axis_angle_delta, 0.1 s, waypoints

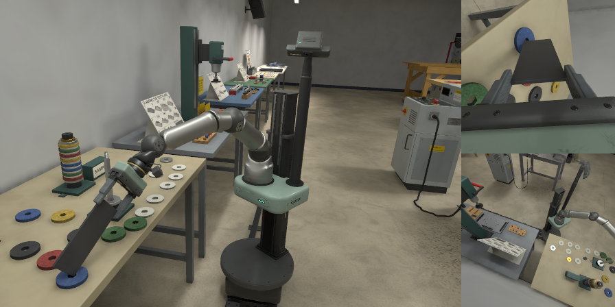R 877 171 152, 78 18 -60, 59 14 80, 76. Base. Camera 1187 977 601, -66 -68 -33, -73 69 3

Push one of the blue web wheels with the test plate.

position: -5.4 -1.8 0.4; rotation: 0.10 -0.79 0.61 0.5; gripper: 6.5
base: 0.0 0.0 0.0
